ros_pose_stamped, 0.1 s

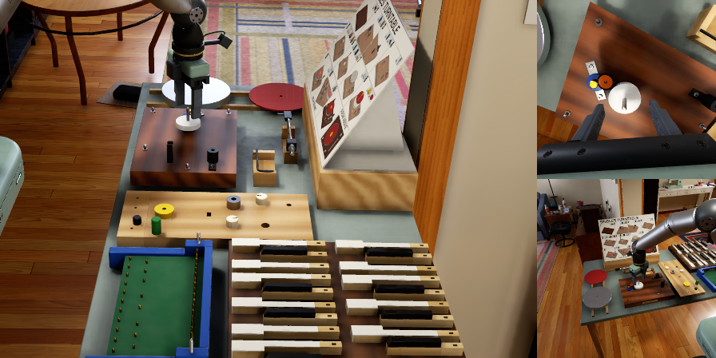R 459 376 869, -1 0 -100, 51 -86 0, 65. Base. Camera 542 -1275 1673, 5 86 -51, 100 -4 5
pose: {position: {x: 0.4595, y: 0.3760, z: 0.8692}, orientation: {x: -0.965, y: -0.263, z: 0.003, w: 0.002}}
gripper: {position: 0.0650}
base: {forward: 0.0000, left: 0.0000, turn_left: 0.000}

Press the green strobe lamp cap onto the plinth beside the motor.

pose: {position: {x: 0.4559, y: 0.3471, z: 0.8932}, orientation: {x: -0.965, y: -0.264, z: 0.004, w: 0.001}}
base: {forward: 0.0000, left: 0.0001, turn_left: 0.000}
